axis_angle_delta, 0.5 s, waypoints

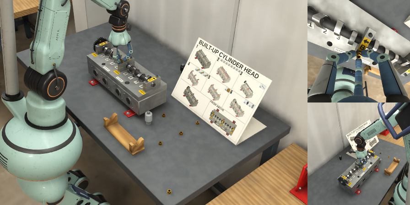R 365 86 1010, 1 0 -100, -4 -100 0, 16, tips 0 -16 146, 14 8 146, -14 8 147. Base. Camera -476 -1208 1988, 49 61 -62, 79 -62 1

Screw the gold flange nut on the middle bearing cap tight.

position: 0.0 0.0 0.1; rotation: -0.01 0.00 1.00 64.0; gripper: 1.8; thumb: 0.0 0.0 0.0; index: 0.0 0.0 0.0; middle: 0.0 0.0 0.0
base: 0.0 0.0 0.0
